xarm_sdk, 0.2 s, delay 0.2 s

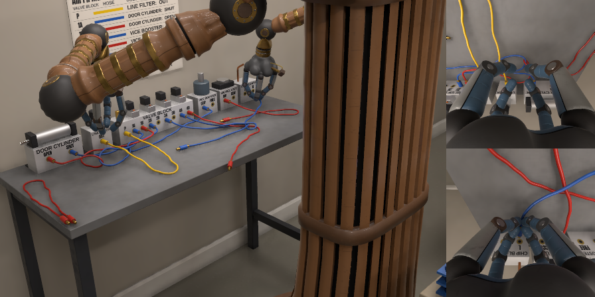R 713 -442 48, 19 0 -98, 69 71 14, 5, tips 0 -10 180, 12 4 180, 1 14 176, -14 -1 175. L 650 305 149, 5 0 -100, -71 70 -3, 33, tips 0 26 179, 26 0 179, 0 -27 179, -27 0 179. Base. Camera -835 1109 766, 69 -60 -40, -67 -74 -4
right.set_servo_cartesian([713.4, -442.1, 47.9, 172.1, 7.9, 134.9])
right.set_gripper_position(21)
right.move_thumb(0.0, -10.3, 180.1)
right.move_index(12.1, 4.0, 180.4)
right.move_middle(0.6, 14.2, 175.9)
right.move_ring(-13.5, -1.0, 175.2)
left.set_servo_cartesian([649.5, 305.0, 148.5, -178.2, 2.0, -134.6])
left.set_gripper_position(144)
left.move_thumb(0.0, 25.9, 179.1)
left.move_index(26.4, 0.0, 179.0)
left.move_middle(0.0, -26.8, 178.9)
left.move_ring(-26.7, 0.0, 178.9)
base.move(0.0, 0.0, 0.0)

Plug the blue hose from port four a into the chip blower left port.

right.set_servo_cartesian([713.9, -441.2, 47.9, 172.1, 7.9, 134.9])
right.set_gripper_position(0)
right.move_thumb(0.0, 1.7, 173.2)
right.move_index(-6.0, 0.0, 170.5)
right.move_middle(0.3, 7.3, 171.8)
right.move_ring(-7.5, -0.1, 172.3)
left.set_servo_cartesian([649.3, 305.1, 148.7, -178.1, 1.9, -134.6])
left.move_thumb(0.0, 25.4, 179.2)
left.move_index(26.3, 0.0, 179.0)
left.move_middle(-0.2, -26.8, 178.8)
left.move_ring(-27.0, 0.2, 179.0)
base.move(0.1, 0.0, 0.0)
